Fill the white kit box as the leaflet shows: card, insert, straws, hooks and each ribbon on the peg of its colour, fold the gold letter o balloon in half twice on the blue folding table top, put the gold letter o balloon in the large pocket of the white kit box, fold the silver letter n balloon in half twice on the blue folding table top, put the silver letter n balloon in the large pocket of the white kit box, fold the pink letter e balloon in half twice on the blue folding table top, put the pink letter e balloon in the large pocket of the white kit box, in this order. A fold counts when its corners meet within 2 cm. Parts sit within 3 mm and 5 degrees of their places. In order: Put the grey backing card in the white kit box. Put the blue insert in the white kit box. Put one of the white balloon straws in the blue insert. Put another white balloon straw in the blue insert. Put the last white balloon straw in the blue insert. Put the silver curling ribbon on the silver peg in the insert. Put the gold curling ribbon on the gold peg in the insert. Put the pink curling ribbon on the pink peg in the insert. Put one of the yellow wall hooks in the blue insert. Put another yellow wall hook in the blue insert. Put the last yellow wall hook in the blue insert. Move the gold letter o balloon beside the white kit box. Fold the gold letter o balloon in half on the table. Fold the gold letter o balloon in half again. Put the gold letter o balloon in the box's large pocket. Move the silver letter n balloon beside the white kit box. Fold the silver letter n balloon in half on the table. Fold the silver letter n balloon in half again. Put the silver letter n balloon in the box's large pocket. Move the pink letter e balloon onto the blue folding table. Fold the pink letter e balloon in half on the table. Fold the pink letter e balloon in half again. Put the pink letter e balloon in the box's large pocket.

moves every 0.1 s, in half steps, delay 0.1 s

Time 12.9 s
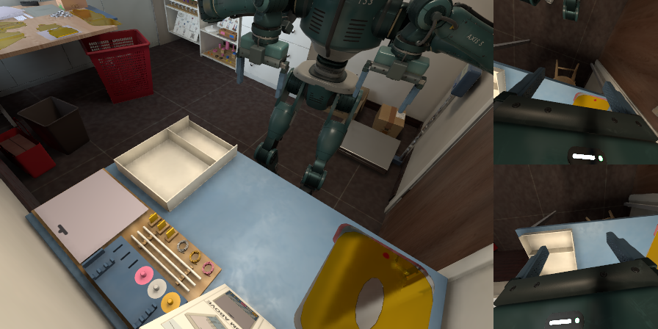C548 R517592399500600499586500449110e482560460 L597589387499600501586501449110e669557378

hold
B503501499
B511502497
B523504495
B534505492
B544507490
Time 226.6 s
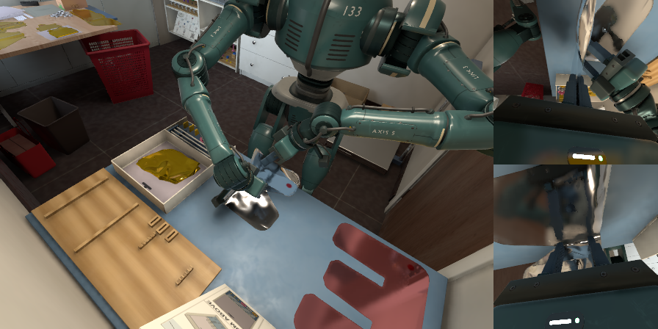C548 R518649359536581547421499561045e471581399 L524626362452585520439484422002e620561329

R416438511496500500500 L497502495508500493500
R400432527486500508500 L492504491515500486500
R401432540476500519540 L488508484525500480500
R427452546466500529500 L481510476537500471500
R456472543459500533500 L478512471542498466500
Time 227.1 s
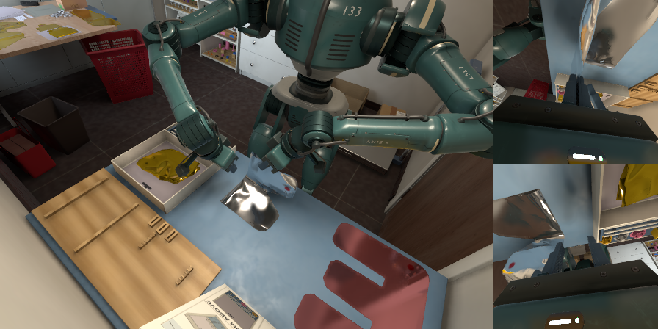C548 R494632367524592531421500562055e449568416 L521628357466587537439509422002e613564329

R476482530467500527500 L475514470544500465500
R489488516479500515500 L474516469543500467500e412528517
R495496508 L477518469538498470500
L481520472531498474514
L486516480517500485508
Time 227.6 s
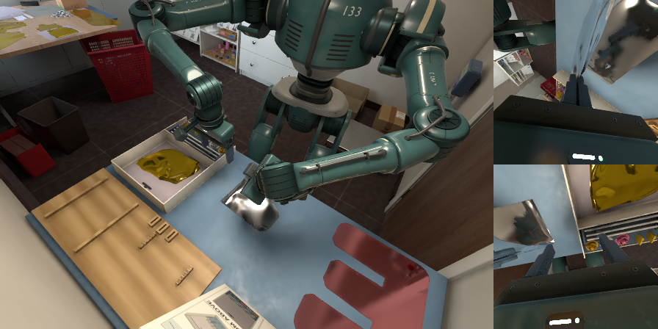C548 R491629371511598513421500562085e443563425 L515631349490572568448555434003e590572334

L491510489501500497519
L492510486491498505500
L489516481489498509519
L484524477484500512500
L481530476479500515509
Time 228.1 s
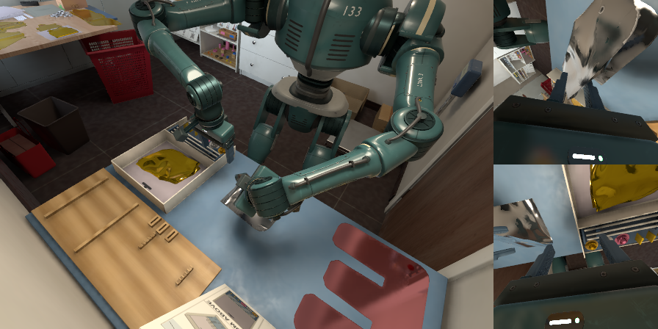C548 R491629371511598514421500562085e443563425 L511636345486576564446548431034e587574336

L481534476478500518500
L484536477476500519500
L487534482476500519500
R502500499498500501500 L493526488478500518500e527498491
R508504490498500504500 L502500492487498510500
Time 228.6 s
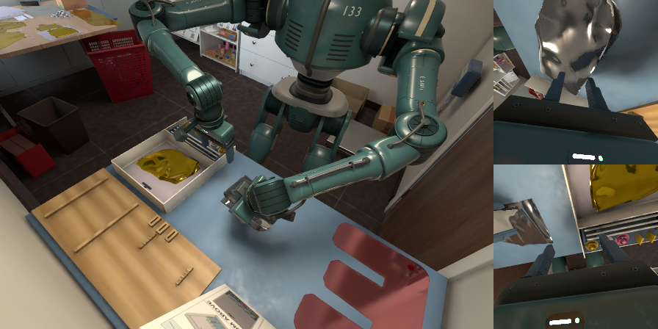C548 R491629371511598513421500562085e443563425 L508645340473584546440523423040e591575335

R519506477498500504500 L509470492
R537510457495500503500 L521440485498500501500
R554516438491500505500 L536424479497500499500
R567518425489500509500 L563438458490502494500e551446479
R571520420489500509500 L590466433483502487500
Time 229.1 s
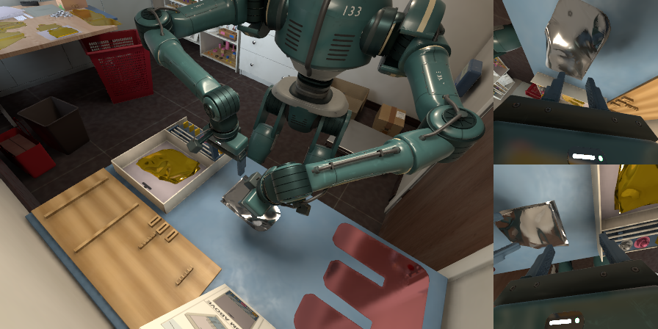C548 R502633358506600508421500561085e453565411 L516630334473587541440518422040e602565330

R566520424489500509500 L611490416476502484500
R560518432491500508500 L622504407473502481500e573468494
R545512450491500505500 L624508403470502481500e569466499
R527506470 L623506402470502481500e561472501
R511502487 L623506402470502481500e560476504
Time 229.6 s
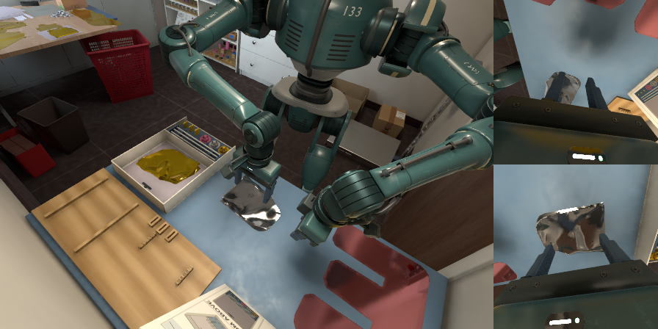C548 R516637342500600501421500561085e468568397 L549630308489598517441507419040e622556329

R502500496498500501500 L615510408473502481500
L590530428478500487500
L560552453485500490500
L530556475
L508546493
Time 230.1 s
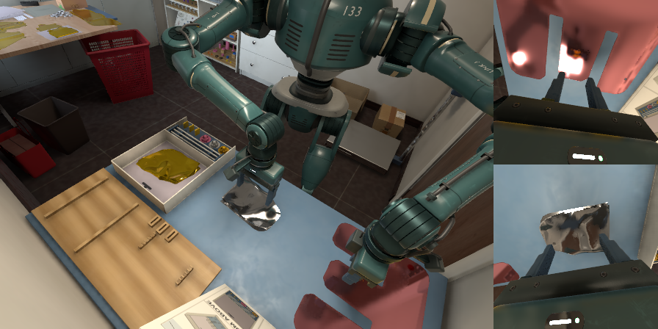C548 R517637342500600500421500561085e468568397 L571640292500600500441500419040e630558330

L500524500
hold
hold
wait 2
R503504512500498500467
R507508531500496500500
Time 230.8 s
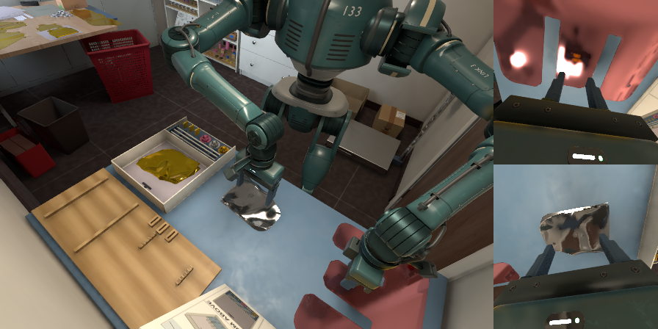C548 R517637342500600500421500561085e468568397 L571643292500600500441500419040e629560330

R509512555500492500500
R514518571500490500500
R512530556500494500500
R507542531502496499500 L500502500
R502538511502500499500 L500502500
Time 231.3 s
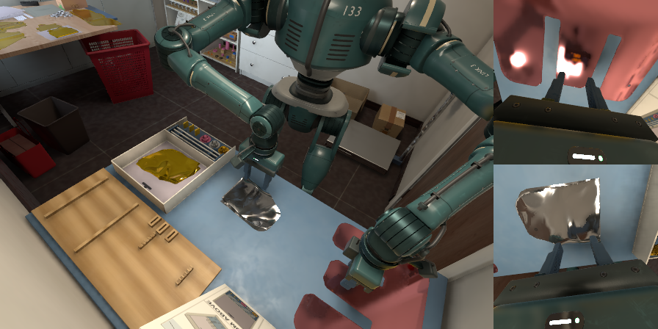C548 R520643356500600500417500556052e463572402 L570643292500600500441500419040e629560330

R498528501500504500500
R498520497500508500500
R497514495500510500500
R498514497500510500500
R498516497500508500500
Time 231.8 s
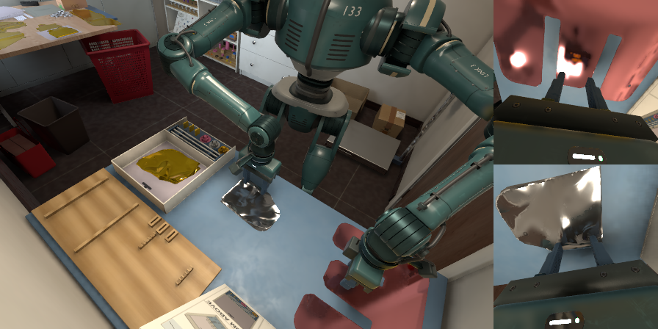C548 R519649356500600500421500561052e464575402 L570643292500600500441500419040e629560330

R498516497500504500500
R499514498500502500500
hold
R498506501
R498494501
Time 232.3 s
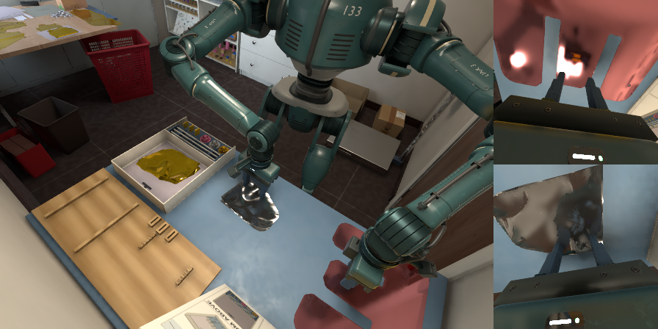C548 R519652355500600500423500563052e464576402 L571643292500600500441500419040e629560330

R500478500
R500454496
R496438486500502500533
R493448460500504500500
R491464438500504500500
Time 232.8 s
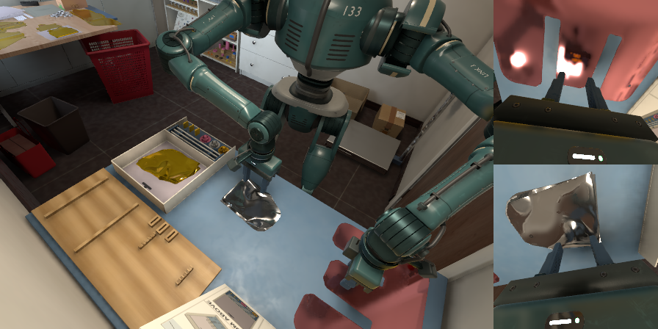C548 R518641353500600500423500564059e464570400 L570643292500600500441500419040e629560330

R492476444
R495486464500502500500
R497494483
R499498494
hold
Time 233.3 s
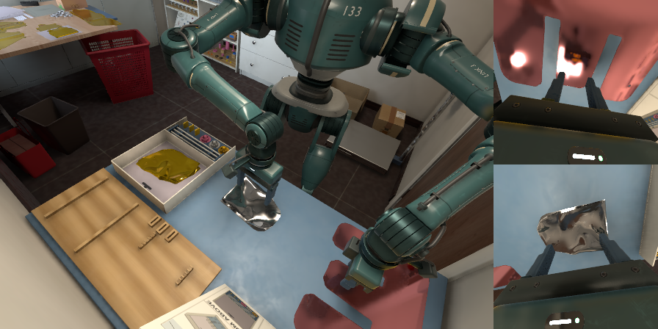C548 R517637343500600500425500566085e468569397 L570643292500600500441500419040e629560330

hold
R502514499
R501532497
R502548496499498498500
R502556496e511522498
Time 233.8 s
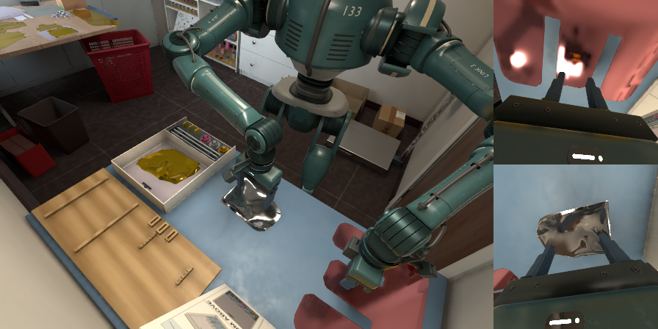C548 R517643342500600500424500565085e469572397 L570643292500600500441500419040e629560330

R502548499
R502534499
R500524500
R500518500
hold
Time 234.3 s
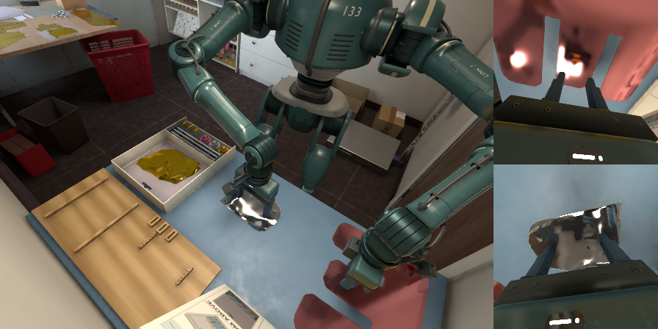C548 R517652342500600500424500565085e471576397 L571643292500600500441500419040e629560330

R498508501
hold
hold
hold
R500506500500494500500
R501506502500484500500
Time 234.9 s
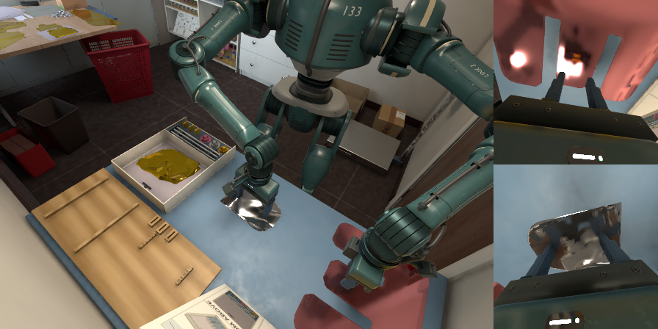C548 R517652342500600500423500564085e471576396 L571643292500600500441500419040e629560330

R503506505499470498500
R504506507499458498500
R505506509500444500500
R510506513500434500500
R512506516499428498500
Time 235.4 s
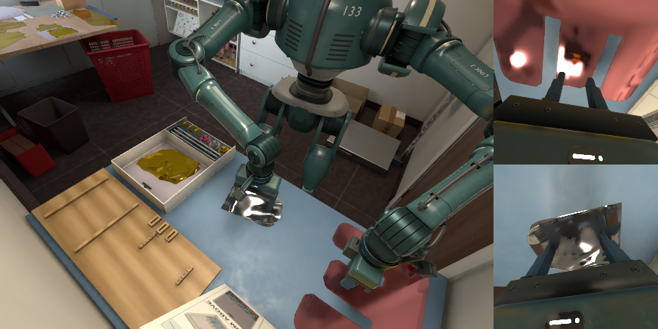C548 R519652343500600500403500526085e471574396 L570643292500600500441500419040e629560330

R513506518499426498500
R513506518500426500500
R515506517502428499500
R516506519502428499500
R515506521500428500500
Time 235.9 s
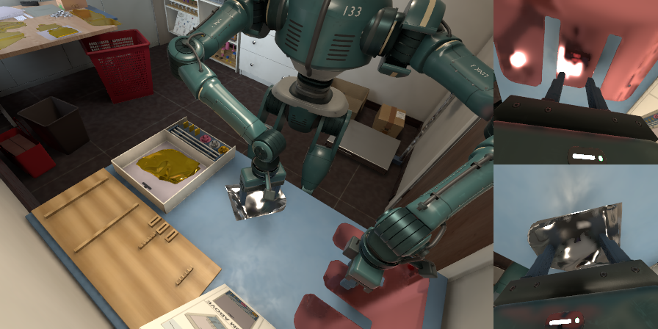C548 R522652348500600500409500459085e471573396 L571643292500600500441500419040e629560330

R518506522499428498500
R516506523502428499500
R516506523500428500500
R519506524500426500500
R516506523500428500500e504492495
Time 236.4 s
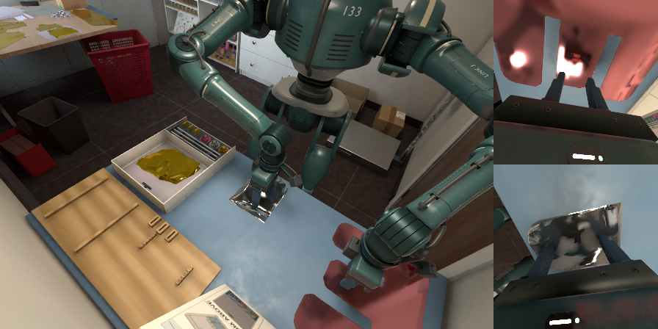C548 R527652353500600499455499411085e471571396 L571643292500600500441500419040e629560330

R517506525500428500500e504490495
R517508525501428502500e508492493
R519508524501428502500e509492492
R518506527500428500500
R518506527500428500500
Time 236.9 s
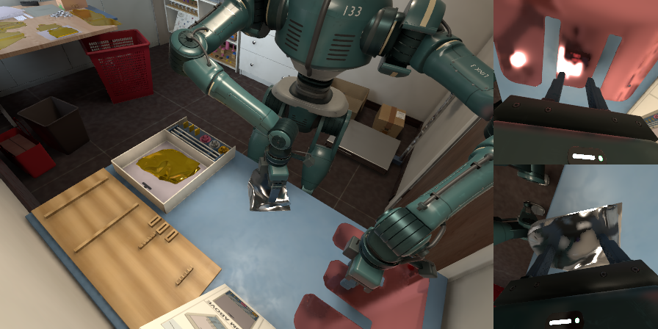C548 R532652359500600499521499402085e472568394 L571643292500600500441500419040e629560330

R518508527500428500500
R520508525500428500500
R517508525500438500500
R512508521500450500500
R509508515500464500500
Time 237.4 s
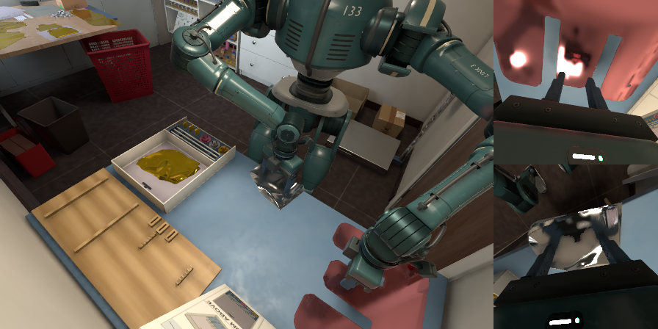C548 R537652365500600499572500431085e474566392 L571643292500600500441500419040e629560330

R506508510500478500500
R503508505502488499500
hold
hold
R499490503500500500500
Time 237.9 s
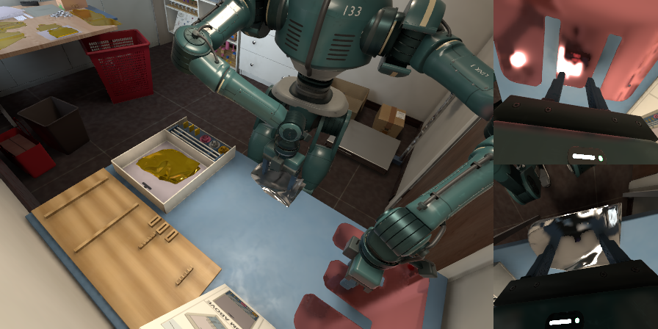C548 R538652366500600500579500439085e475566392 L570643292500600500441500419040e629560330

R499472503
R501450502499502498500
R499438503497508499485
R500456507491526501500
R500480512483544499500
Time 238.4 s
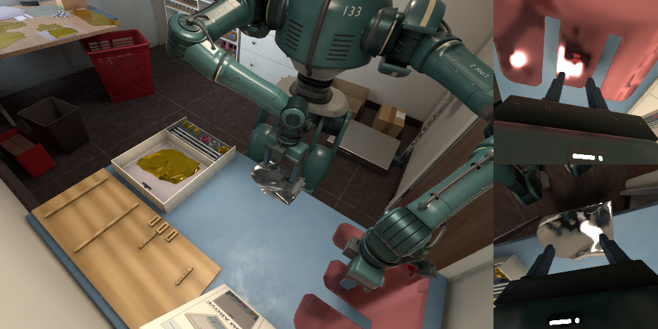C548 R538640367500600496573497431075e472559393 L570643292500600500441500419040e629560330

R500494516479558496500
R500500519476566495500
R498502520476568498500
R498500520476568498500
R498500520475568496500
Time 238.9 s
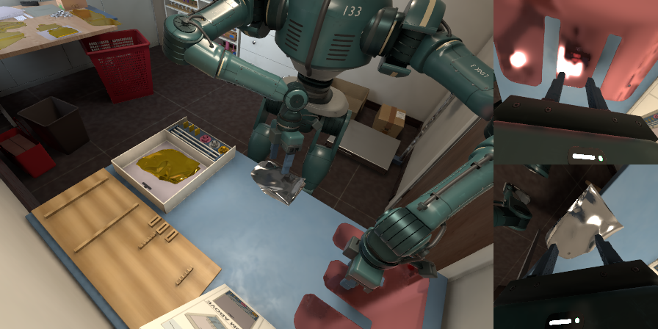C548 R538639372494597475521477405070e470563394 L571643292500600500441500419040e629560330

R498502520473570497500
R496502521473570497500
R496500521475568496500
R496498521477562497500e530536492
R495500519480554498500e535510484
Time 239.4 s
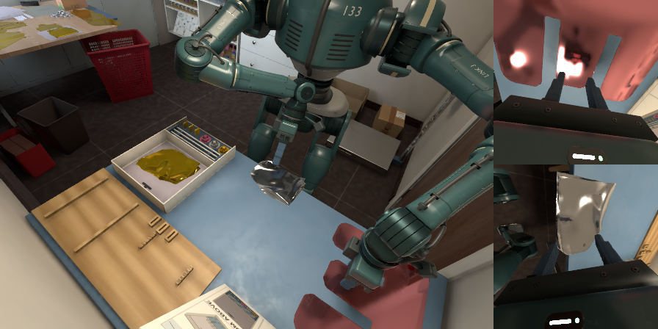C548 R537639378477589461462455419070e477574393 L570643292500600500441500419040e629560330

R495508512486538499500e529494483
R497512507493522500500e522498489
R499510503497510499500e510504497
R501504502e503500498
hold
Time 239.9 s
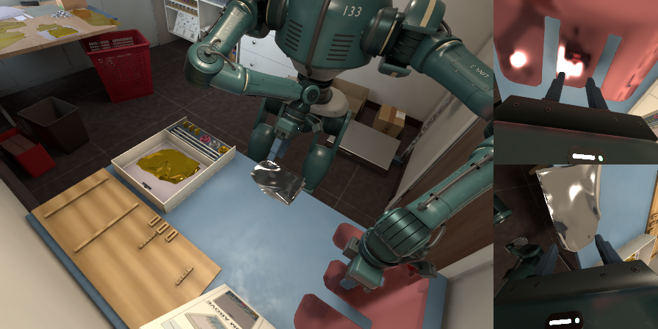C548 R536641380469586460446450432070e482574390 L570643292500600500441500419040e629560330

hold
R501516502494498506500
R502532503487498510500e537508488
R501542502484500512500e553506483
R499546498483500515500e551518488
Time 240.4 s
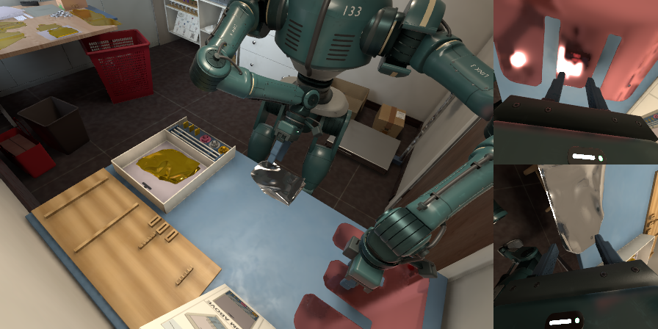C548 R537647380465581453450441436070e489575388 L571643292500600500441500419040e629560330

R492542491485500514500e537524496
R488532484487500510500
R482518478490500506500
R482506478495500503490
R489492486
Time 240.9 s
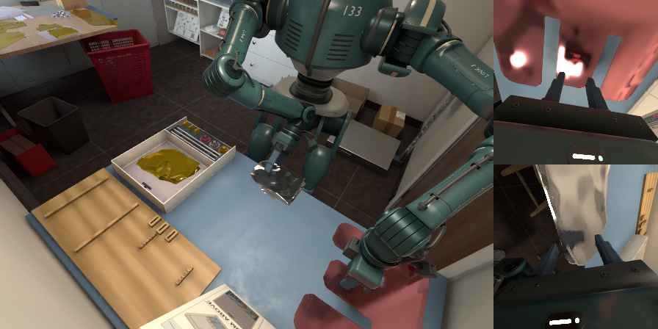C548 R533654376458572445456431443067e494578387 L571643292500600500441500419040e629560330

R498480497500500500480
R502476503
R503478505500500500483
R502478503
R500478500500500500482
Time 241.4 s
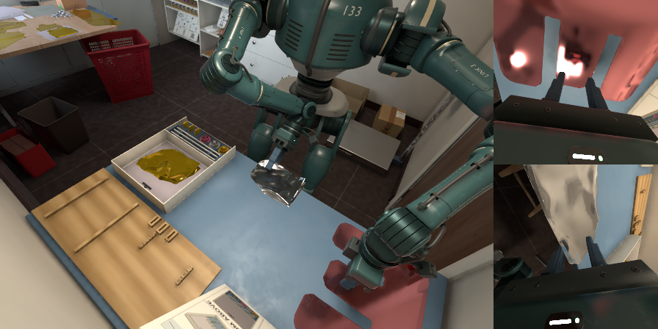C548 R533648376458572445456431443034e492575387 L570643292500600500441500419040e629560330

R499478498
R498480497500500500487
R497480495
R494482494501500502497
R496488498
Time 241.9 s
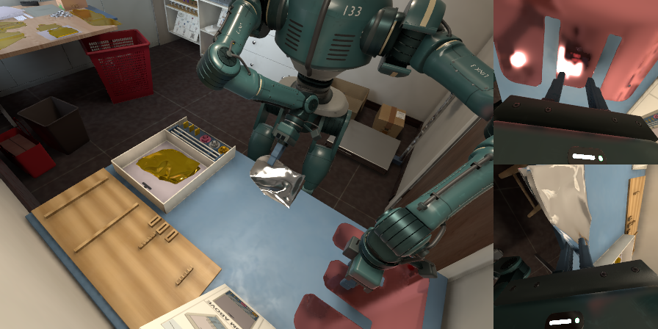C548 R532643375458572445456431443008e491571386 L570643292500600500441500419040e629560330

R499496498
hold
R500500500
R500500500500500500495
hold
hold
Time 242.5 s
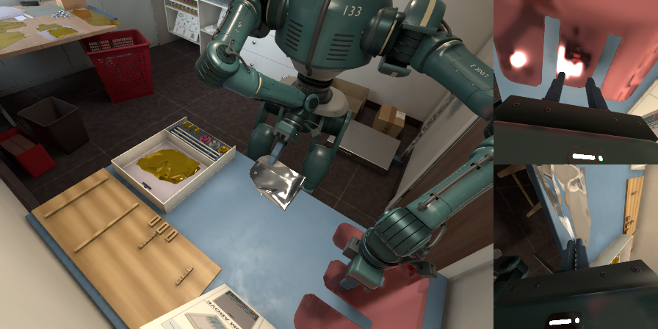C548 R532642375458572445456431443002e490571386 L570643292500600500441500419040e629560330

hold
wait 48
R496488493501500497500
R490474487504500495500
R482458478509500495500
R478448471510500494500
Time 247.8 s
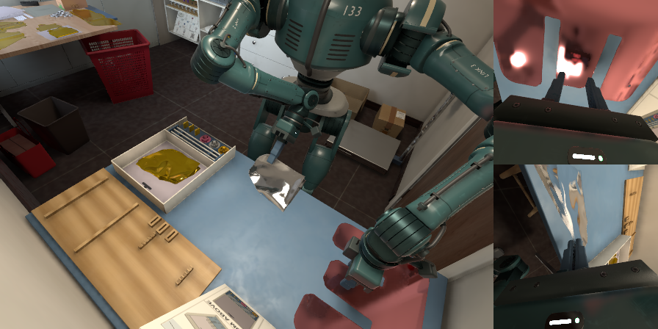C548 R530637372460575448454434440002e485565387 L570643292500600500441500419040e629560330

R477442469509500492500
R474436469509500492500
R469434472509500492500
R457434474508500493500
R431452490507500496500
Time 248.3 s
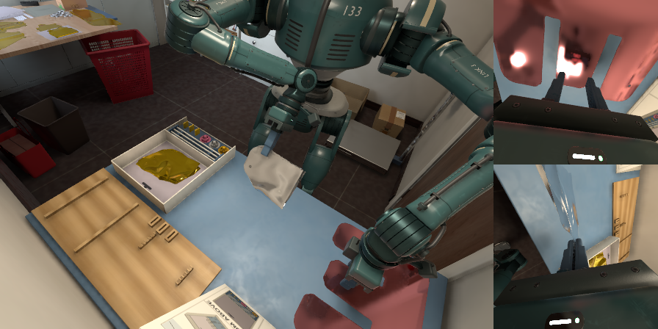C548 R522619364465582454450443435002e470551394 L571643292500600500441500419040e629560330

R408474506
R394490514502502499500
R392496518
R391498520502500499500
R393498519e435486610
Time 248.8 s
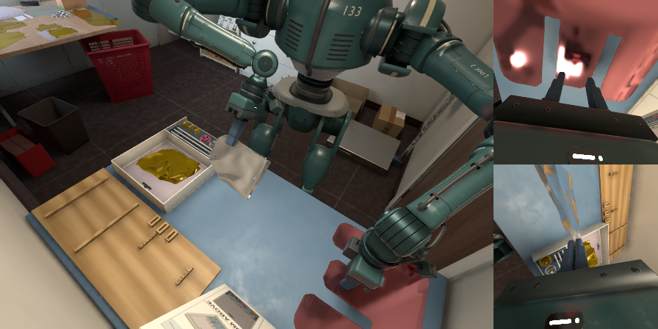C548 R494615368466584457449445434002e447545419 L570643292500600500441500419040e629560330

R394500521e448490612
R393498519502502499500e455498617
R391498520e467504617
R393498519e477508611
R397498519500500500500e487510603
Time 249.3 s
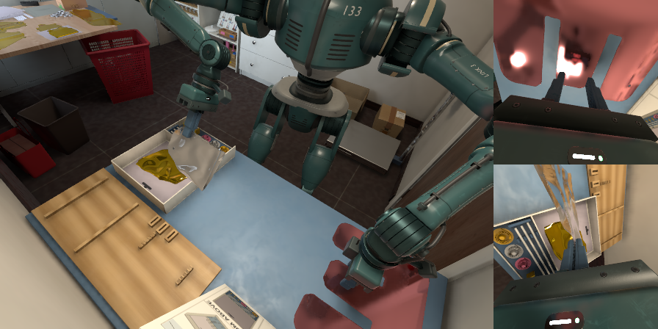C548 R464615373467584458448446433002e436545450 L570643292500600500441500419040e629560330

R406498518
R429498514
R457500507502500499500
R479500503
hold
